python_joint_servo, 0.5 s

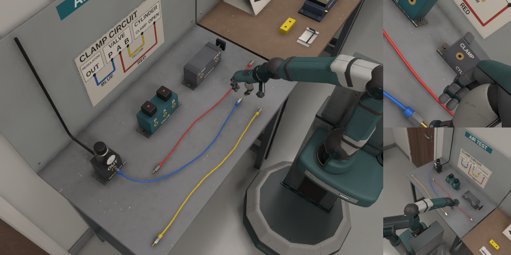R joints 94 -7 131 19 -7, 43 -424 71, -8 -1 -100, 4 -100 0, 27, tips 15 26 124, 21 68 126, 4 68 125. Torso joints 482. Base. Camera 887 -36 1238, -42 -32 -85, -59 80 -1
arm.servo_j([1.635, -0.122, 2.287, 0.324, -0.130])
arm.gripper.move(0.027)
arm.move_thumb(0.015, 0.026, 0.124)
arm.move_index(0.021, 0.068, 0.126)
arm.move_middle(0.004, 0.068, 0.125)
torso.move(0.482)
base.move(0.000, 0.000, 0.000)

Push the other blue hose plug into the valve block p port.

arm.servo_j([1.598, -0.039, 2.361, 0.167, -0.121])
arm.move_index(0.021, 0.068, 0.125)
